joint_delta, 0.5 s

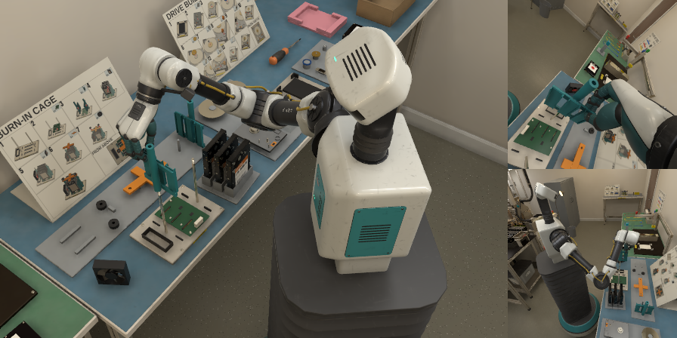R joints 28 46 119 78 -98 -14, 445 -285 1156, 0 4 -100, 63 78 3, 3, tips 16 36 124, 24 55 125, 8 54 125, -10 42 56, -22 42 51. Torso joints 454. Base. Camera 259 680 2154, -6 -67 -74, -100 8 1

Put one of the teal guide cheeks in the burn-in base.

R487497499492508492497t503524490i498489496m498489494r500500501l501499501 B500500500
